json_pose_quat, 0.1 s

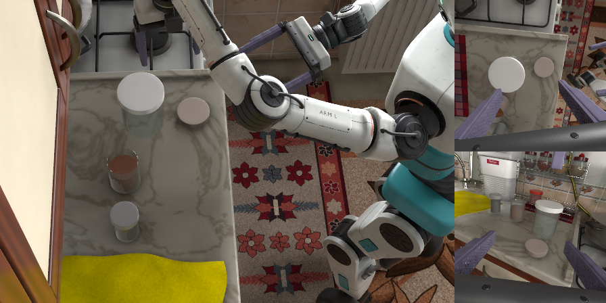R 419 230 1052, 37 89 -26, 92 -39 0, 128. L 533 386 1185, 0 1 -100, -51 -86 -1, 104. Camera -156 1067 2478, 30 -39 -87, -75 -66 4
{"right": {"position": [0.419, 0.230, 1.052], "rotation": [0.337, -0.660, -0.440, -0.508], "gripper": 0.128}, "left": {"position": [0.533, 0.386, 1.185], "rotation": [0.006, -0.964, 0.267, -0.001], "gripper": 0.104}}

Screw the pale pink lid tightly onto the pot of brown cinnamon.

{"left": {"position": [0.516, 0.368, 1.138], "rotation": [-0.001, -0.993, 0.117, -0.001]}}
